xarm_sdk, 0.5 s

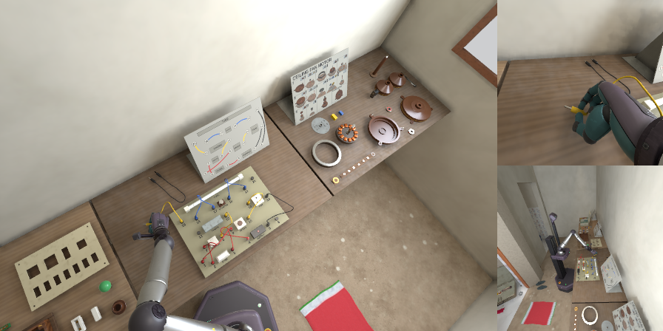R 620 244 31, 15 45 -88, 95 -32 0, 1, tips 17 34 107, 19 54 109, 7 45 63, -10 43 56, -22 42 51. Base. Camera 276 1 1323, 35 -21 -91, -31 -95 9
arm.set_servo_cartesian([620.4, 244.4, 31.1, -179.8, -28.1, 71.2])
arm.set_gripper_position(6)
arm.move_thumb(17.2, 33.8, 106.8)
arm.move_index(18.6, 54.0, 109.1)
arm.move_middle(6.7, 45.0, 62.6)
arm.move_ring(-9.7, 42.8, 56.1)
arm.move_little(-21.8, 42.2, 51.2)
base.move(0.0, 0.0, 0.0)

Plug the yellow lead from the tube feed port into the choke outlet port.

arm.set_servo_cartesian([613.8, 244.0, 35.2, -179.8, -21.6, 72.2])
arm.set_gripper_position(0)
arm.move_thumb(17.7, 40.6, 102.9)
arm.move_index(20.4, 45.2, 103.5)
arm.move_middle(6.7, 45.0, 62.5)
arm.move_ring(-9.8, 42.9, 55.9)
arm.move_little(-21.5, 42.3, 51.3)
